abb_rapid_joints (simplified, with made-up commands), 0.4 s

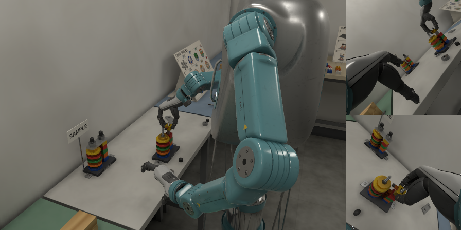R joints 19 24 -64 116 -9 -88 70, 346 -73 124, 0 1 -100, 100 -7 0, 21, tips 15 27 124, 21 64 125, 4 64 125. L joints -28 53 -33 99 40 32 -10, 274 250 82, 55 -33 -77, -66 40 -64, 96, tips 15 12 123, 21 -106 124, 4 -106 125. Torso joints 460. Base. Camera -36 970 710, 30 -85 -44, -94 -33 0
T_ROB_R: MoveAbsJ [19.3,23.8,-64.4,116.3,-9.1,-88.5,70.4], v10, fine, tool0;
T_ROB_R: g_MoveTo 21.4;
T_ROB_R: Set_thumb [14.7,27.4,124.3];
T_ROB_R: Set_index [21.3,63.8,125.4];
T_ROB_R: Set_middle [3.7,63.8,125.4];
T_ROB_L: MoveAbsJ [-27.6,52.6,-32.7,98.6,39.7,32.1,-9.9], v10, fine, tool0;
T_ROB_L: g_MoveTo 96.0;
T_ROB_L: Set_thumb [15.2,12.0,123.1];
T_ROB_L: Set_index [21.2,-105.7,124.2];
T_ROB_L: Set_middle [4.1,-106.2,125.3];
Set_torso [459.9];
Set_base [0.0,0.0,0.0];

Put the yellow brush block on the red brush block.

T_ROB_R: MoveAbsJ [18.7,23.5,-64.7,114.3,-9.9,-86.4,71.0], v30, fine, tool0;
T_ROB_R: g_MoveTo 6.4;
T_ROB_R: Set_thumb [15.2,38.2,121.5];
T_ROB_R: Set_index [20.9,57.0,123.6];
T_ROB_R: Set_middle [4.0,59.3,124.4];
Set_base [-0.1,0.1,0.0];
